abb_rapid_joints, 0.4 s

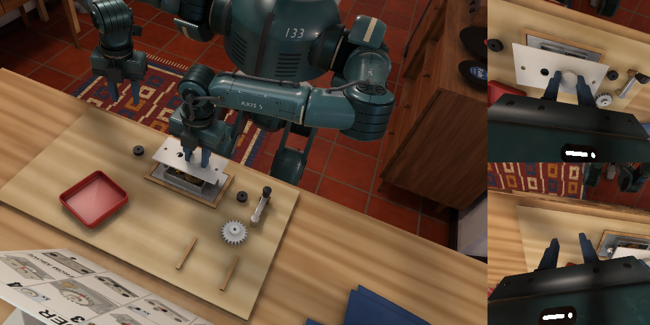R joints 114 68 -99 128 -74 96 -141, 339 -264 133, 0 0 -100, -36 93 0, 39. L joints 106 9 -98 95 105 -83 84, 401 -38 95, 0 0 -100, -1 100 0, 30. Torso joints 359. Base. Camera 875 207 737, -62 -17 -77, -39 91 11
T_ROB_R: MoveAbsJ [114.5,68.4,-98.7,127.9,-74.4,95.9,-141.4], vmax, fine, tool0;
T_ROB_R: g_MoveTo 38.6;
T_ROB_L: MoveAbsJ [105.5,8.8,-98.3,94.6,104.6,-83.1,84.3], vmax, fine, tool0;
T_ROB_L: g_MoveTo 30.3;
Set_torso [359.1];
Set_base [0.0,0.0,0.0];

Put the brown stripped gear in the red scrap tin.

T_ROB_L: MoveAbsJ [108.0,21.0,-98.3,104.1,105.7,-84.4,81.6], vmax, fine, tool0;
T_ROB_L: g_MoveTo 0.0;
Set_base [-0.1,0.0,0.0];
